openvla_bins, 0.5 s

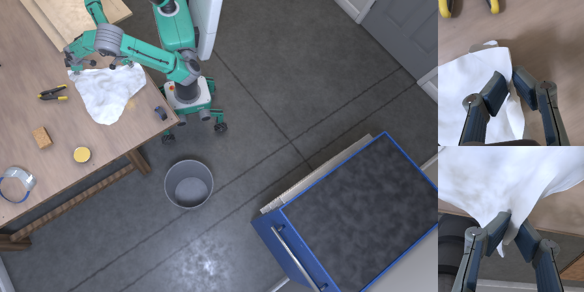R -496 -458 1590, 8 13 99, -61 -77 15, 3. L -756 -394 1490, -43 20 88, -29 -95 8, 3. Base. Camera 2225, 5 -32 -95

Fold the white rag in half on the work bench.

147 159 107 144 133 163 8 180 198 93 168 88 100 0 128 128 128
